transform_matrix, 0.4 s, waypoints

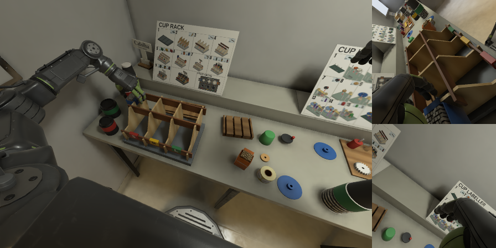R 475 -241 432, 0 0 -100, 100 0 0, 96, tips 15 -12 123, 21 106 124, 4 106 125, -13 107 122, -28 104 102. L 476 425 155, 14 0 -99, -1 100 0, 71, tips 15 -3 125, 24 -90 125, 6 -89 125, -10 -40 66, -21 -39 59. Base. Head 20 52. Camera 93 27 598, 58 21 -79, 34 -94 0
right matrix: 0.000 1.000 -0.002 0.475 1.000 0.000 -0.001 -0.241 -0.001 -0.002 -1.000 0.432; gripper: 0.096; thumb: 0.015 -0.012 0.123; index: 0.021 0.106 0.124; middle: 0.004 0.106 0.125; ring: -0.013 0.107 0.122; little: -0.028 0.104 0.102
left matrix: -0.989 -0.010 0.144 0.476 -0.011 1.000 -0.002 0.425 -0.144 -0.003 -0.990 0.155; gripper: 0.071; thumb: 0.015 -0.003 0.125; index: 0.024 -0.090 0.125; middle: 0.006 -0.089 0.125; ring: -0.010 -0.040 0.066; little: -0.021 -0.039 0.059
base: 0.000 0.000 0.000
head: 0.351 0.908

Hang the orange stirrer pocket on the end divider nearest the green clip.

left matrix: -0.989 -0.010 0.145 0.475 -0.010 1.000 -0.001 0.424 -0.145 -0.003 -0.989 0.204; gripper: 0.072; index: 0.024 -0.091 0.125; middle: 0.006 -0.091 0.125; little: -0.021 -0.039 0.060
head: 0.349 0.907
